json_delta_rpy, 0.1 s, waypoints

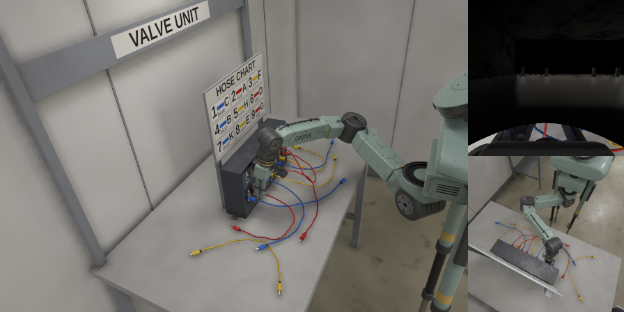R 758 75 87, 21 0 -98, -1 -100 0, 13. Base. Camera 267 990 934, 46 -70 -54, -87 -48 -11

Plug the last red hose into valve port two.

{"arm": {"position": {"x": 0.3, "y": 0.1, "z": 0.1}, "rotation": {"roll": 0.1, "pitch": -0.7, "yaw": 0.2}, "grip": 0.21}, "base": {"forward": -0.1, "left": -0.4, "turn_left": 0.0}}
